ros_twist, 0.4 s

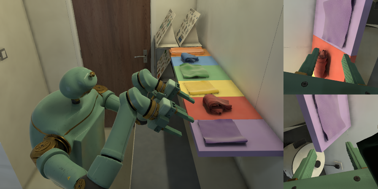R 573 -124 1306, 83 18 -52, 51 11 85, 63. L 578 9 1311, 85 7 -52, -52 -4 -86, 49. Base. Camera 574 -725 1767, -21 85 -49, 97 23 -3

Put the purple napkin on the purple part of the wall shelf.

right_twist: {linear: {x: -0.115, y: -0.014, z: -0.137}, angular: {x: 0.02, y: -0.10, z: 0.09}}
right_gripper: {position: 0.072}
left_twist: {linear: {x: -0.050, y: 0.018, z: -0.063}, angular: {x: 0.00, y: -0.22, z: -0.09}}
left_gripper: {position: 0.054}
cmd_vel: {linear: {x: 0.000, y: 0.000}, angular: {z: 0.000}}
